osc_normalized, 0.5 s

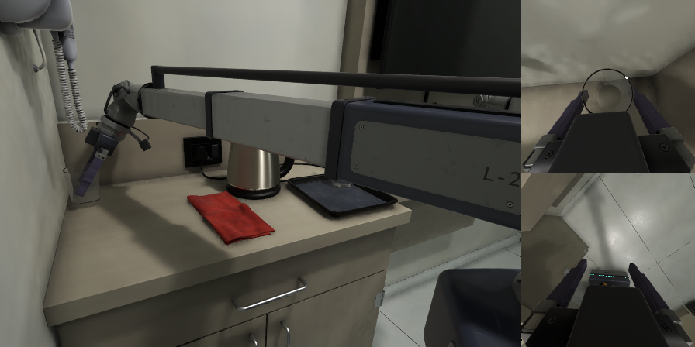R 784 65 14, 0 0 -100, 0 -100 0, 80. L 286 1006 51, -38 38 -84, 71 71 0, 80. Camera -216 395 328, 90 29 -34, 32 -95 3

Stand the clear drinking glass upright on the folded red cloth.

[0.000, 0.001, 0.000, 0.000, 0.000, 0.000, -1.00, -0.022, 0.025, 0.000, 0.006, 0.009, 0.001, -0.82]
